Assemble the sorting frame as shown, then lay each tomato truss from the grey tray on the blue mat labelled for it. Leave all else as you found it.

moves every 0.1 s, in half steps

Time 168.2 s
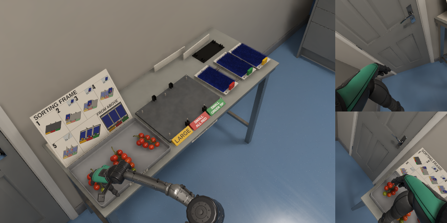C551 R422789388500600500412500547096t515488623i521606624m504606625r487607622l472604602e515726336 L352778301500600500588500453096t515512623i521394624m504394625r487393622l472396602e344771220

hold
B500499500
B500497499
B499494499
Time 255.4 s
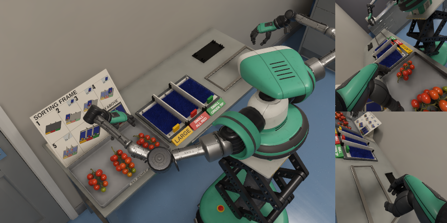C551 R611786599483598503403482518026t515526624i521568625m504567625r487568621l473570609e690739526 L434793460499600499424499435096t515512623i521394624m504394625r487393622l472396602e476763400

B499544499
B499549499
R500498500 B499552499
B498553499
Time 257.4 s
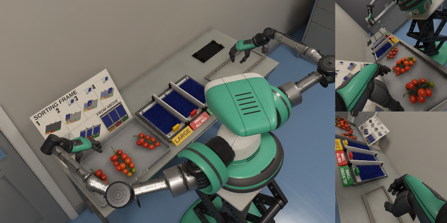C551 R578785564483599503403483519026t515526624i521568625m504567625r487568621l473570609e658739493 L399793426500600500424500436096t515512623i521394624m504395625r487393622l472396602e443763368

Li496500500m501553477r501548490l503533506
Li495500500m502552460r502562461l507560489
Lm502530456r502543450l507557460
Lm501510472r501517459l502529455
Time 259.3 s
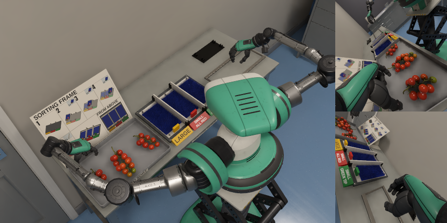C551 R578785563483599503403483519026t515526624i521568625m504567625r487568621l473570609e658739493 L395801429500600500423500436050t515500625i515412625m506456575r490460566l479461559e443766373

L487528511t500489500i500512500
L494514507t500488500i500511500
Lt500490500i500512500
Lt500490500i500512500
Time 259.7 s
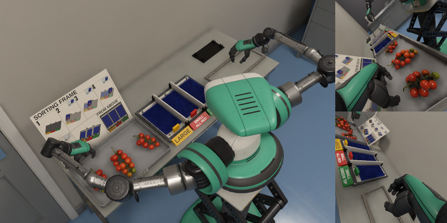C551 R578785563483599503403483519026t515526624i521568625m504567625r487568621l473570609e658739493 L394805431500600500423500436029t515486625i515426626m506457575r490460566l479461559e442767376

Lt500491500i500506500
Lt500490500i500505500
Lt500496500
Lt500493498i501511497m500500498r500500499l500500499
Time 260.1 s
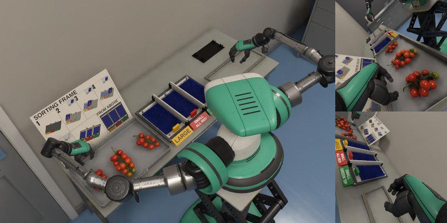C551 R578785563483599503403483519026t515526624i521568625m504567625r487568621l473570609e658739493 L394805430500600500424500436016t515477625i515434626m506457575r490460566l479461559e442767376

L500502498t500498500i500501500m500500499l501500500
L501516496500498500500t500497499i500502499
L503530495t501491498i501506498m500500499r500499498l500499499
L504542493t500498500i500497500m500500501r500500501l500500501
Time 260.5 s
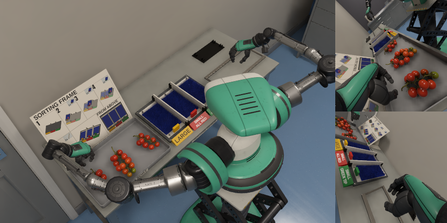C551 R578785563483599503403483519026t515526624i521568625m504567625r487568621l473570609e658739493 L394808430500600500424500435010t515473624i516439625m506457573r490460566l479461559e443768375

L504550493t500498500i500501500m500500501r501500500l500500501
L501546494t499503502i499494502r500500501
L501538496
L500530500i499496501
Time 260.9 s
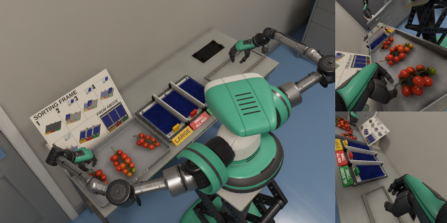C551 R578785563483599503403483519026t515526624i521568625m504567625r487568621l473570609e658739493 L394819429500600500424500435009t515471625i516437625m506457574r490460566l479461560e443771373

L500524500
L502514500
L502504500500498500500
hold
